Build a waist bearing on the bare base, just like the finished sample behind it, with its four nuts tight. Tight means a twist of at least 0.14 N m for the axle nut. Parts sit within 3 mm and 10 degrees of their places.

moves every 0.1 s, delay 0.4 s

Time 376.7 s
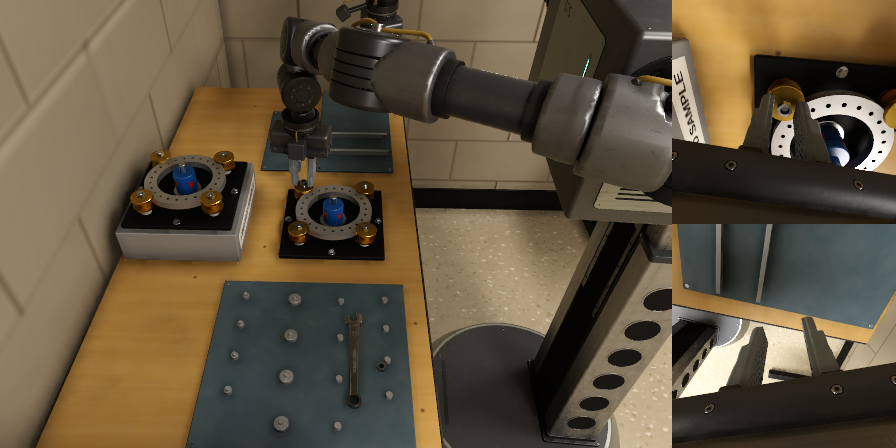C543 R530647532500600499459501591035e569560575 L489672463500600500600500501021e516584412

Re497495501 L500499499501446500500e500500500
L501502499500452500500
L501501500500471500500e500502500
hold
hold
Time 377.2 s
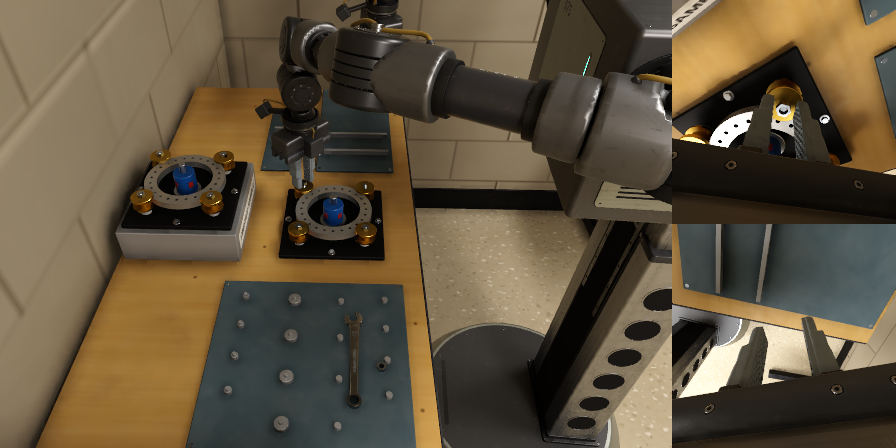C543 R530647532500600499459500591035e569558575 L489672463499600500555500583021e516584412

hold
L500499500500500500479
hold
L500500500
L500500500
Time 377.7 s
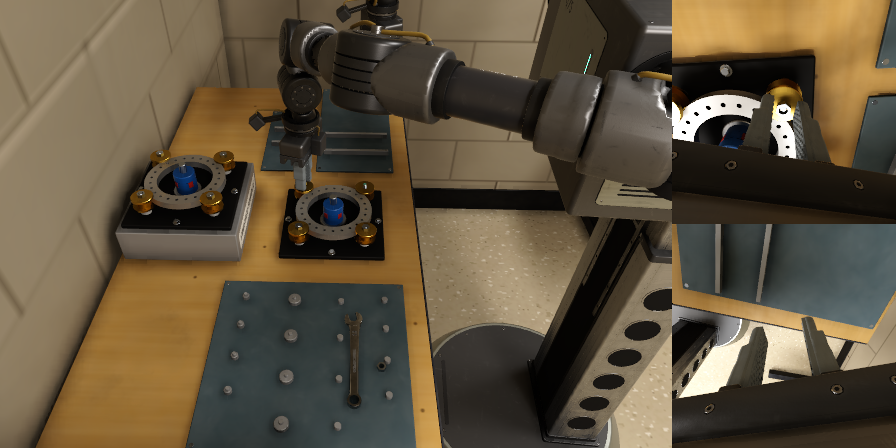C543 R530647532500600499459500591035e569559575 L489672463499600500532500595021e517585412

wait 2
L500500500500523500500
L500500500500545500500
L500500500500556500500
L500500500500555500500
L500500500500556500500
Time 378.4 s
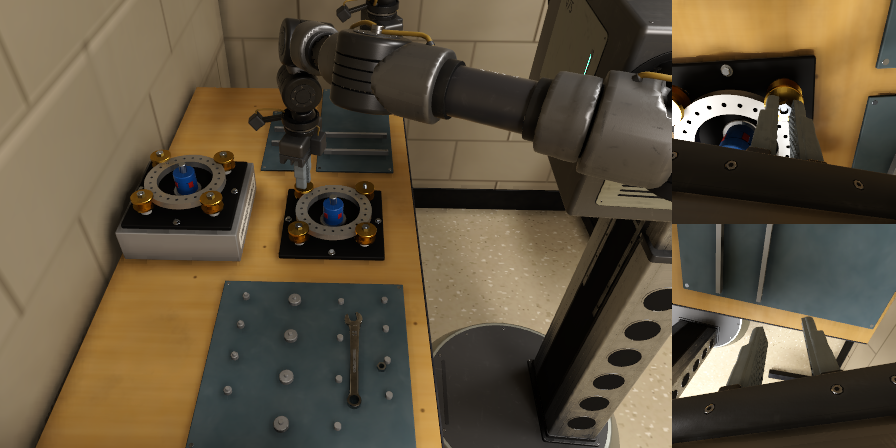C543 R530647532500600499459500591035e569559575 L489672463500600500534500594012e517584412

L500500500499556500500
L500500500499556501500e501493502
L500500500500556501500e500499500
L500500500500556500500e500500499
L500500500500556500500e500500500
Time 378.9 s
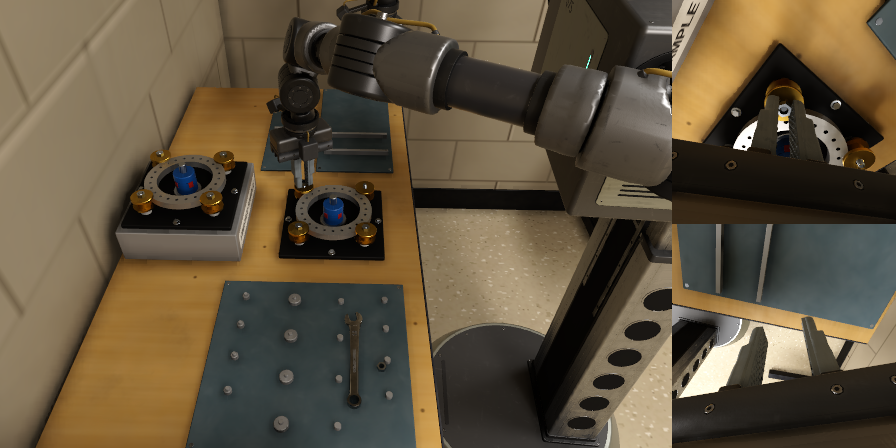C543 R530647532500600500459500591035e569559575 L489672463500600500597500523012e517579413

L500500500500556500500e500500500
L500500500500556500500e500500500
L500500500500556501500e500500500
Re500499500 L499500500500556500500e500500500
L499500500500556500500e500501500
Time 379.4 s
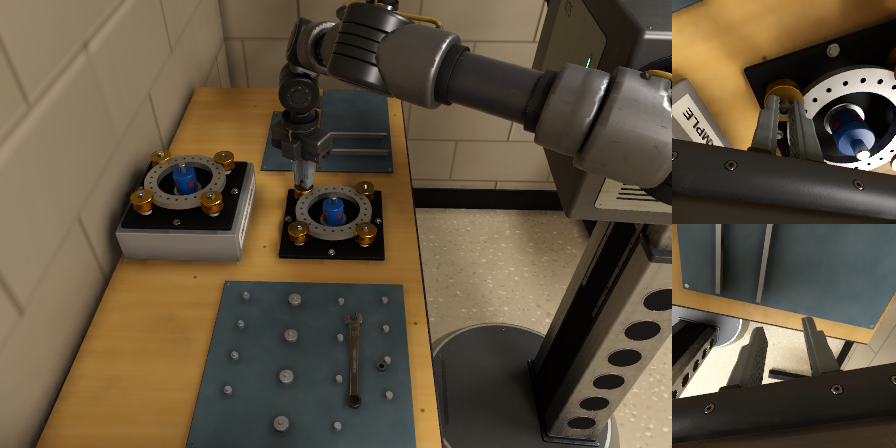C543 R530647532500600500459500591035e569560575 L489672463500600500572500430012e517578413

L499500500500556501500e500500499
Re501499500 L499500500500556501500e500499499
L499500500500556500500e500501500
L500499500500556500500e500501500
Re500499500 L500499500500556500500e500498500
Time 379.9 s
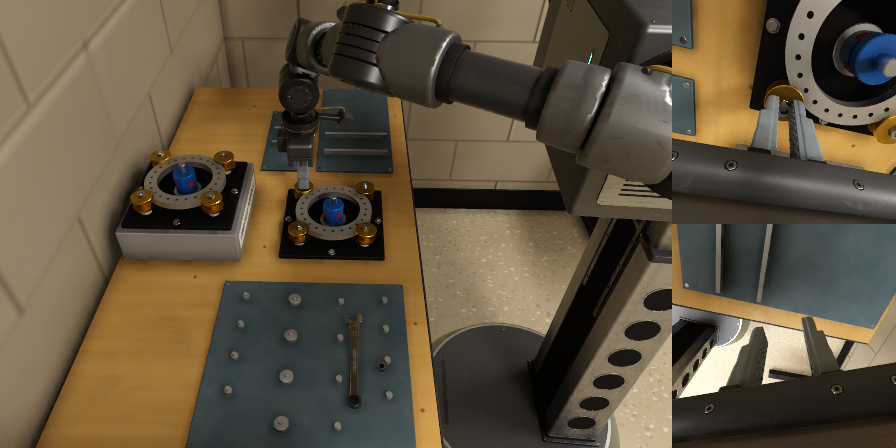C543 R530647532500600500459500591035e569559575 L489672463500600500479500402012e517578412

L500499500500555500500e500498500
L500499500500556501500e500500500
L500499500500556500500e500501500
L500499500500556500500e500500500
L500499500500556500500e500500500
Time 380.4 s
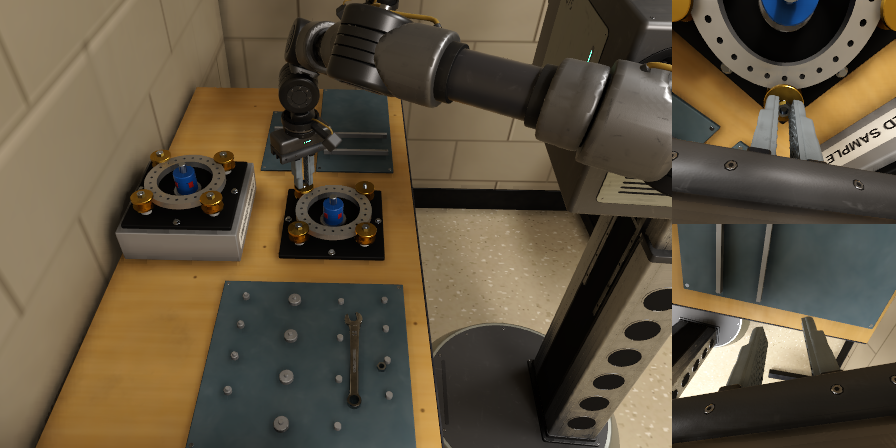C543 R530647532500600500459500591035e569560575 L489672463500600500406500465012e517578413

L500499500500552500500e500498500
L500499500500534500500
L500499500500513500500
hold
hold
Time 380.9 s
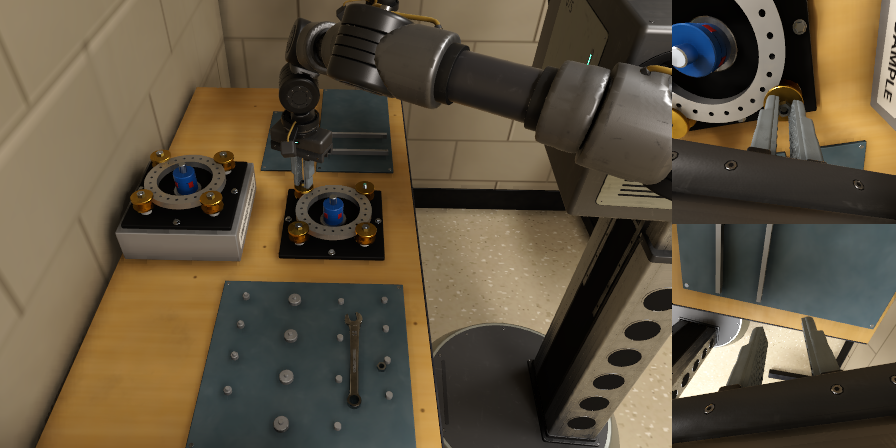C543 R530647532500600499459500591035e569559575 L489672463500600500420500560012e517578412

L500499500500500500514
L500499500500500500509
hold
hold
L500500500500496500500
L500500500500478500500
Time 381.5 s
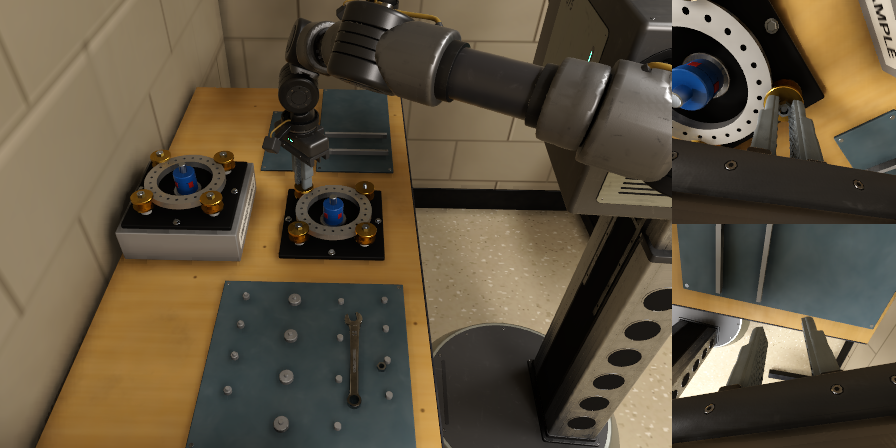C543 R530647532500600499459500591035e568559575 L489672463500600500434500575016e517577413

L501500500500458500500
L501500499500446500500
L500500499500444500500
L500500499500444500500
L500500500500444500500e500507499
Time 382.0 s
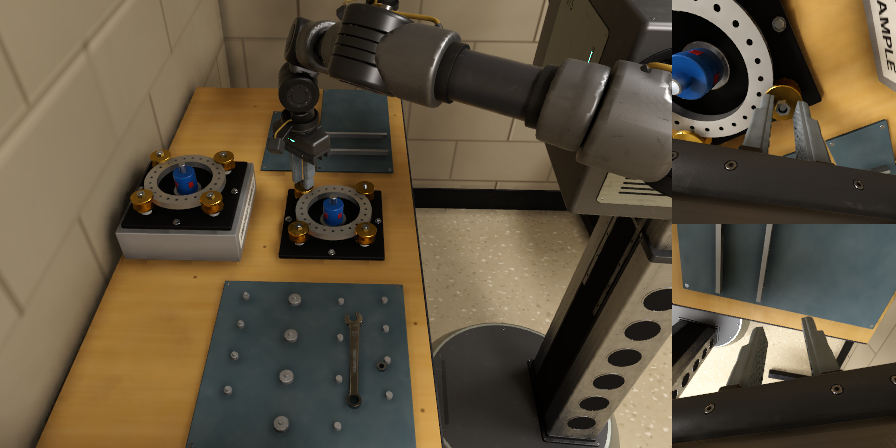C543 R530647532500600499459500591035e568559575 L489672463500600500415500552021e517579413

L500500500500443500500e500502500
L500500500500444501500e500500500
L500499500500445501500e500500500
L500501499500444500500e500501500
Re500499500 L500500500501444500500e500500500
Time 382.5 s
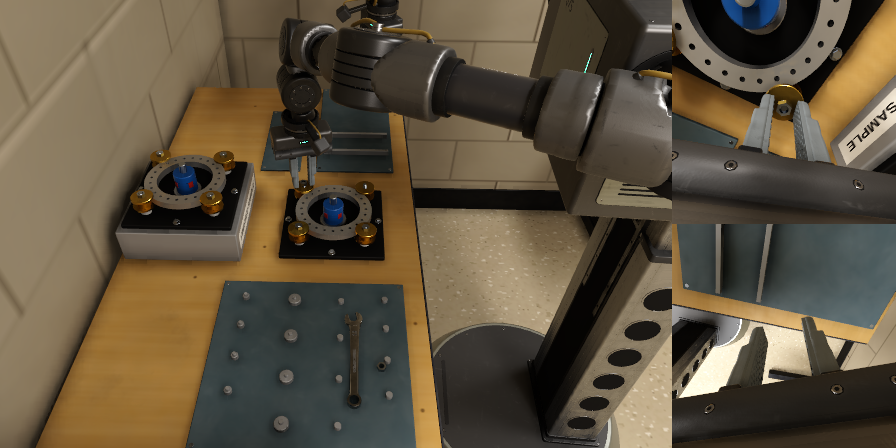C543 R530647532500600500459500591035e569560575 L489673463500600500411500455021e517584412

L500499500501444500500e500498500
Re499498500 L500499499500444500500e500498501
L501502500500444500500e500501501
L500500500500444500500e500502500
L499498500500444500500e500499500
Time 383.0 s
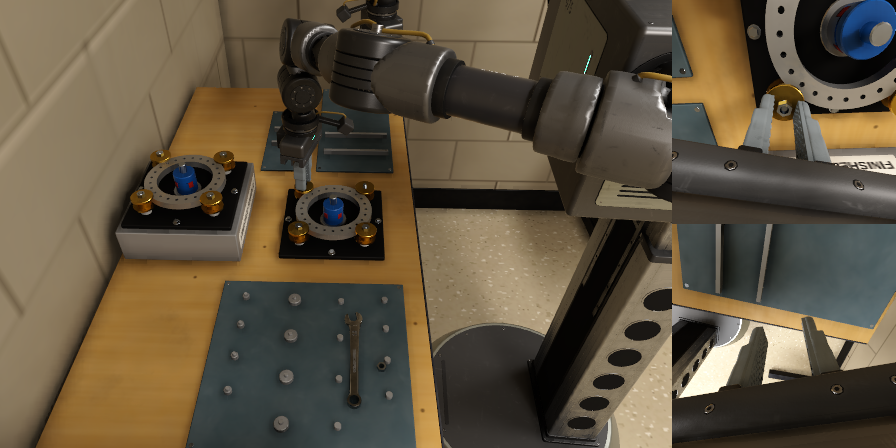C543 R530647532500600499459501591035e568558575 L489672463499600500490500401021e517583412

Re499498500 L500500499500444500500e500499500
L501501499500444500500e500502500
L500498500501443500500e500499500
L501501500501444500500e500500500
Re499499500 L500499500500444500500e500498500
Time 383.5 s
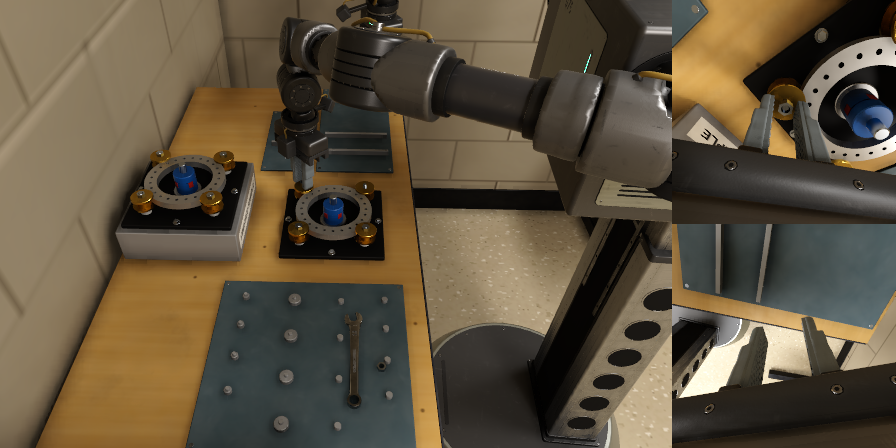C543 R530647532500600499459500591035e569560575 L489673463499600500578500438021e517584412

L501502500500445500500e500501501
L500499500500444500500e500501500
L499498499501444500500e500500499
Re499499500 L500500499501443500500e500500500
L500501500500448500500
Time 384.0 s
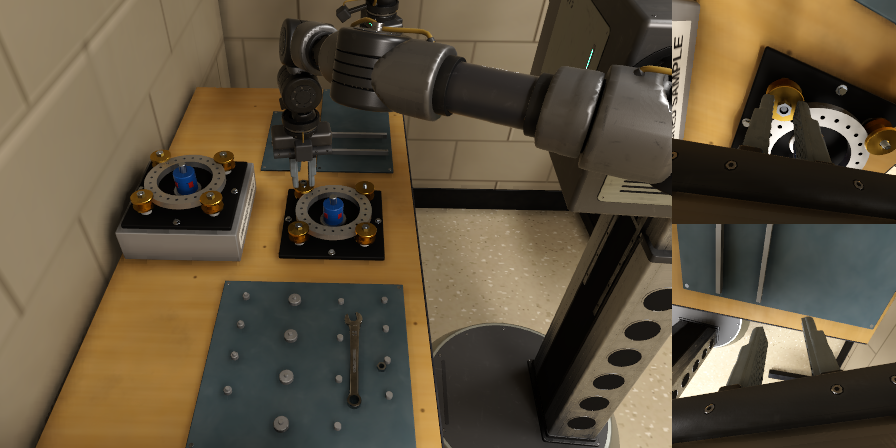C543 R530647532500600500459501591035e569559575 L489673463499600500594501533021e517584412

L501501500500466500500
hold
hold
hold
L500500500500500500479
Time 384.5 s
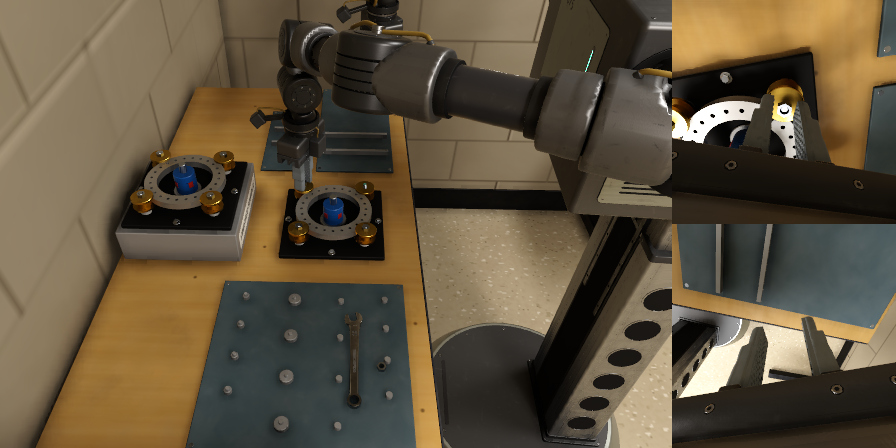C543 R530647532500600499459500591035e568559575 L489672463499600500534500594021e517585412

hold
L500500500
hold
hold
hold
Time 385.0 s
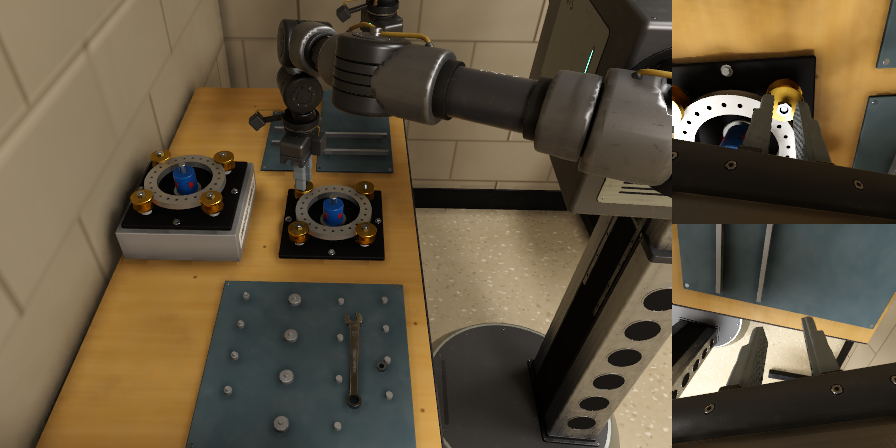C543 R530647532500600499459500591035e568559575 L489672463499600500532500595017e517585412

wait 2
L500499500500522500500
L500499500500545500500
L500499500500556500500e500485501
L500499500500556500500
L500499500499556500500
L500499500499555500500
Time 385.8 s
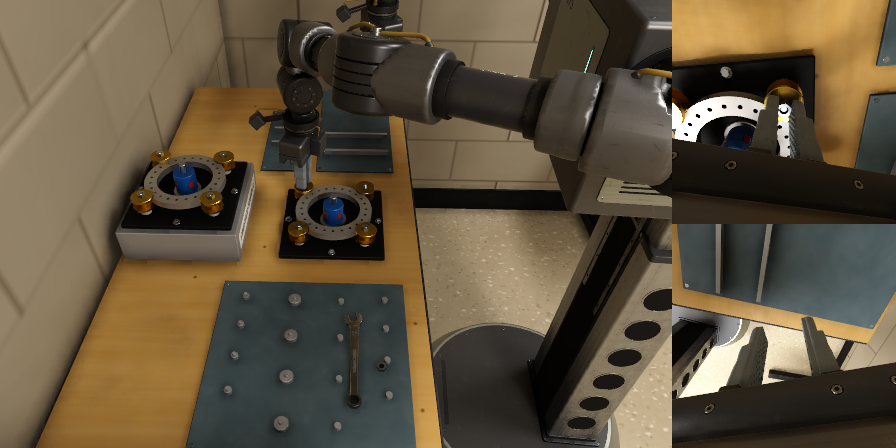C543 R530647532500600499459500591035e568559575 L489672463499600500551500586012e517584412

L500499500499556500500e500494501
L500499500500556501500e499499499
L500499500500555500500
L500499500500555500500e500499501
L500499500500556501500e500501499
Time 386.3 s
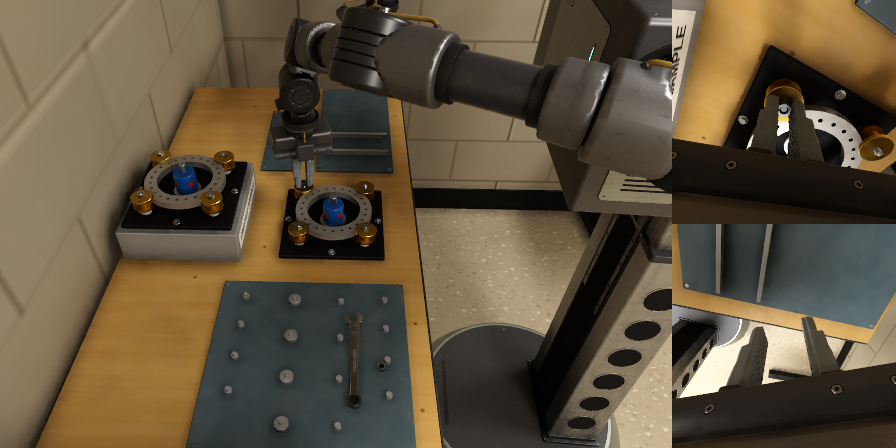C543 R530647532500600499459500591035e568559575 L489672463500600500600500503012e517578413

Re501502500 L500499500500556500500e499501499
L499499500500556500500e500500500
L499499500500556501500e500500499
L499499500500556501500e500499499
L499499500500556500500e500498500
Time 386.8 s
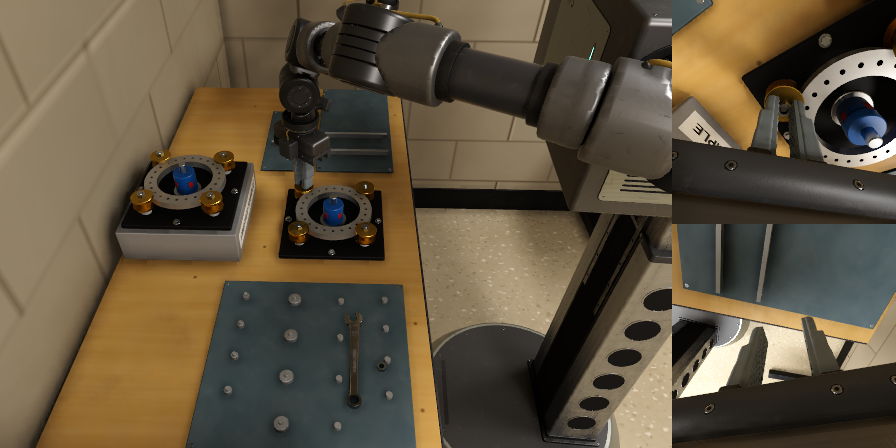C543 R530647532500600499459501591035e568558575 L489673463500600500556500417012e517578413

L499499500500556500500e500499500
L499499500500556501500e500499499
Re499497500 L500499500500557501500e500498500
L500499500500557500500e500499500
L500499500500556500500e500500499
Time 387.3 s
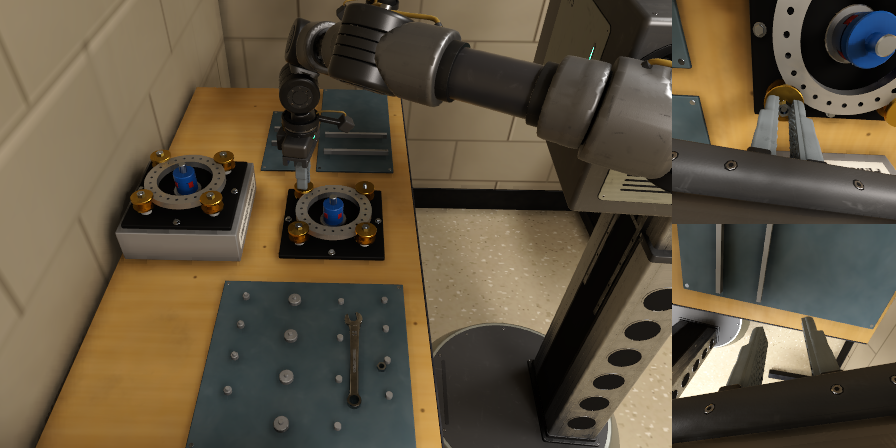C543 R530647532500600500459500591035e569560575 L489673463500600500461500408012e517578413

L500499500500556500500e500500499
L500499500500556500500e500501500
L500499501500556500500e500500501
L500499501500556500500e501497501
L500498501500553500500
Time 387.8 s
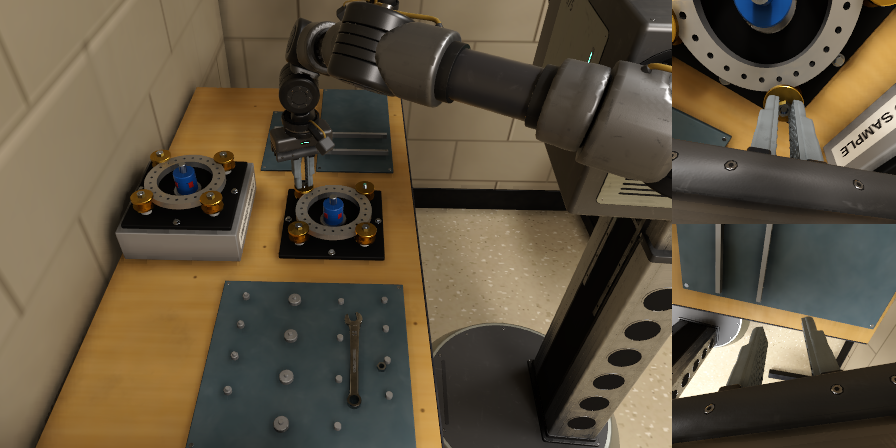C543 R530647532500600499459500591035e568558575 L489673463500600500401500485012e517578413

L500498500500533500500
L500498500500513500500
hold
hold
L500498500500500500514
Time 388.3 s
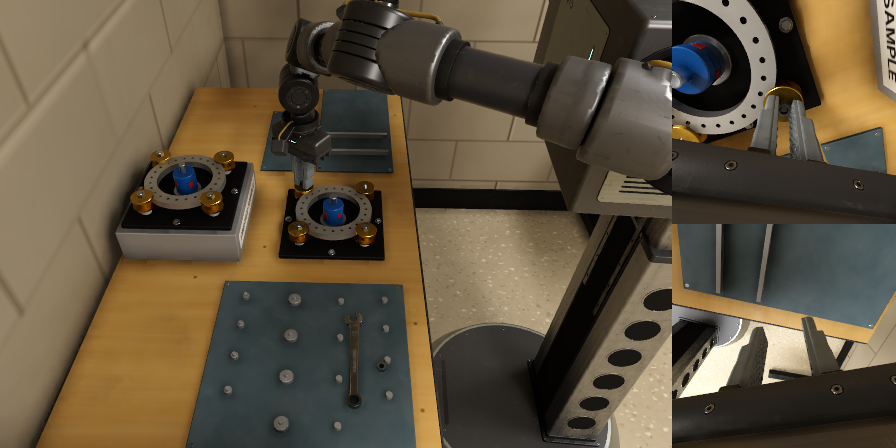C543 R530647532500600500459500591035e568559575 L489673463500600500430500572012e517576413

L500498500500500500509
hold
L500500500
L500501500500496500500
L500501500500478500500
